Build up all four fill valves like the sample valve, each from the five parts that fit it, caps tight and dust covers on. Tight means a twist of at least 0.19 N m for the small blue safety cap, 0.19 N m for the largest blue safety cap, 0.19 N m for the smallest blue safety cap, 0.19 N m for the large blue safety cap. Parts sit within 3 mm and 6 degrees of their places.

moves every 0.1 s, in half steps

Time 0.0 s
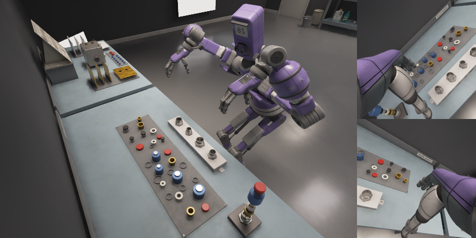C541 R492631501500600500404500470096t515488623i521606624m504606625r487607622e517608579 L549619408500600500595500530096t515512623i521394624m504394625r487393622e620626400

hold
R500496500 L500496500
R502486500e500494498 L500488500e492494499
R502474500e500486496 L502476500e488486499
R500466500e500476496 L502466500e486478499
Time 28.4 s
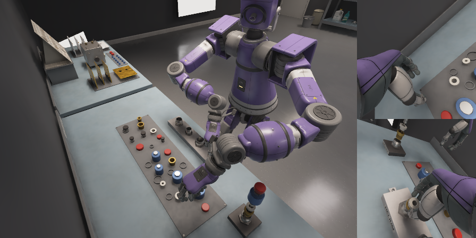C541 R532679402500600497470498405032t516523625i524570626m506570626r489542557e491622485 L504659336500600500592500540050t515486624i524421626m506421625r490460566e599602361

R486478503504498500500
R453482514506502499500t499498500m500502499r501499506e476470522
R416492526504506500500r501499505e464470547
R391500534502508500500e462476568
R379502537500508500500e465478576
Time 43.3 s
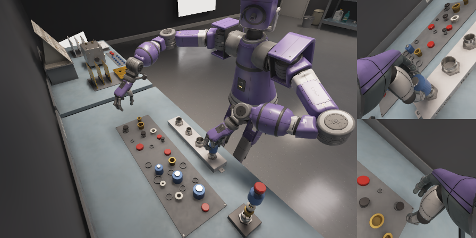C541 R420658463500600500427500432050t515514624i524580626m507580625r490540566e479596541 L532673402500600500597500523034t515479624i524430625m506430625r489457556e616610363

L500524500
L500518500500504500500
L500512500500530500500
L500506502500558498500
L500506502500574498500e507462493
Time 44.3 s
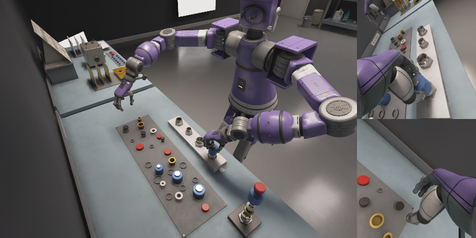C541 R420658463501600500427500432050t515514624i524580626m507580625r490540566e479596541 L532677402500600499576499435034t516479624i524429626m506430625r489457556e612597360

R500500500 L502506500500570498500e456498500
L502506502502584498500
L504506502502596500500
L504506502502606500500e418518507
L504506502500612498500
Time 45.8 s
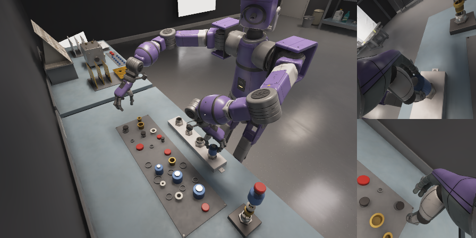C541 R420659463501600500427500431050t515514624i524580626m507580625r490540566e479596541 L533677402500600500409500541034t515479624i523430625m505430625r489457556e561596375

L502504496498542500500
L502504498500516500500
hold
hold
L500504498500498498500t501476494i499513497m500510497
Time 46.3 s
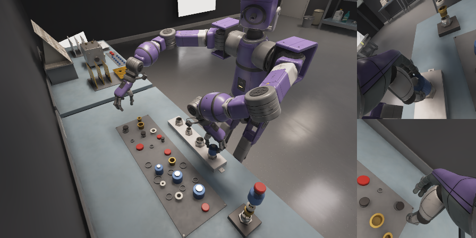C541 R420658463500600500427500431050t515514624i524580626m507580625r490540566e479596541 L533677402500600500415500552034t515479624i523429625m505430625r489457556e560594375

L500502498500496498500t500493499i500504499m500503499
L500502498500496500500t500501500i500499500m500499500
L500502498500494500500t500501500i500499500m500499500
Lt501501500i500498500m500498500
L500500500500490500500t501501500i500498500m500498500
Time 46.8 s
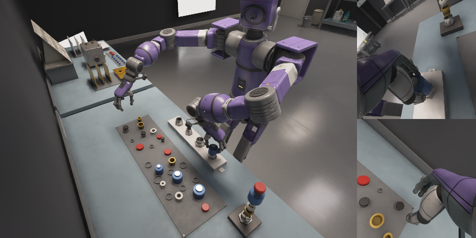C541 R420658463500600500427500431050t515514624i524580626m507580625r490540566e479596541 L533677402500600500413500548040t514482624i523427625m505428625r489457556e560595375

L500500500501468506500t501505500i500494500m500494500r500501502
L502500500503440514500t501507500i500494500m500493500r500501505
L504502500504416520500t500504500m501495500r501503506e549506469
L506502499502398524500t500501500r501502506
L504502504498392524500t500499500r500501505
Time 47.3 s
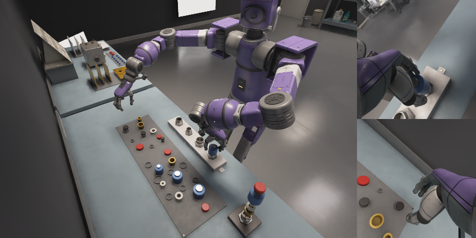C541 R420658463500600500427500431050t515514624i524580626m507580625r490540566e479596541 L533678401485599496403484481052t515487624i523421625m506421625r490460563e570597369

L505506506494392523500m500499500r500500503e566502470
L501506506488390521500t500499500
L499506506484392520500r500500501
L499504506489392511500e541500486
R500500500 L494502505494392505500
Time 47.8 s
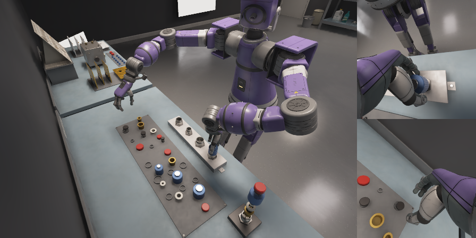C541 R420659463501600500427500431050t515514624i524580626m507580625r490540566e479596541 L533679402489594468468466411051t515487624i523421625m506420625r490460566e584597363

L492500503498390502500
L494500501500392502500e533498493
L496500498500390500500
L496500496500392500500
L496502496502390500500
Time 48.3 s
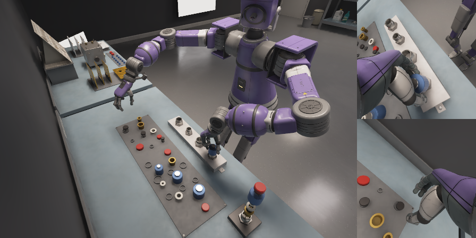C541 R420659463501600500427500431050t515514624i524580626m507580625r490540566e479596541 L532679402522594473558465427051t515487624i523421625m506420625r490460566e592597362

L496500496500388502500
L495500494500390502500e520506496
L497500494500390502500
L499500494500392500500
L499500494500388500500
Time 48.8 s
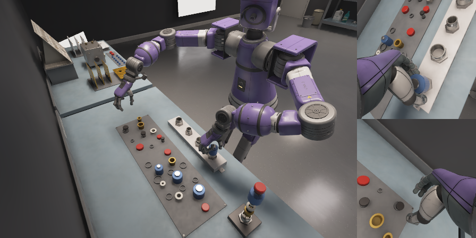C541 R420658463500600500427500431050t515514624i524580626m507580625r490540566e479596541 L532679401534594504593466512051t515487624i523421625m506420625r490460566e598601361

L501500494500388500500e494518505
L504500496500392500500
L504500498500392500500
L506502497500390500500e476520506
L506500497498392500500
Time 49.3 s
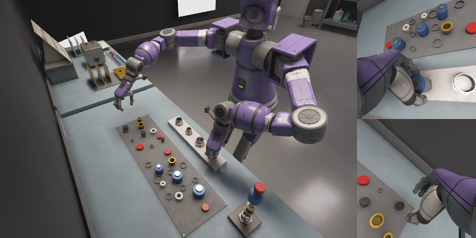C541 R420659463501600500427500431050t515514624i524580626m507580625r490540566e479596541 L533679401514594531538466586051t515487624i523421625m506420625r490460566e595606362

L506500497498392500500
L506502499500408500500e477520510
L504502502500426500500
L502500502500458500500
L502500500500484498500
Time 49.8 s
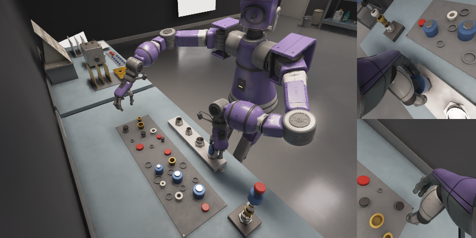C541 R420658463500600500427500431050t515514624i524580626m507580625r490540566e479596541 L533679401492594533478466592051t515487624i523421625m506420625r490460566e590611364

hold
hold
L498500500500502500500t500497500i500503500m500503500
Lt500491500i500508500m500508500
L500500500500504500500t500488500i500512500m500512500
L500500500500504500500t499500500i500512500m500512500
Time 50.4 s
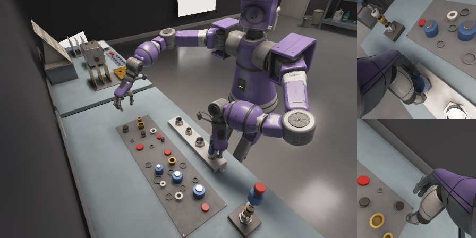C541 R420658463501600500427500431050t515514624i524580626m507580625r490540566e479596541 L533679401493594533479466592041t515482625i523427626m506426626r490460566e589611365

L500502500500504500500t500498499i500500499m500500499
L500502502500508500500t500492499i500501499m500500499r500500499
L498500504502522500500t501485498i499501499m500501498r500500497
L498500500502536500500i499504499m500504499
L498500498500552500500t500488498i499507499m500506498r500500497
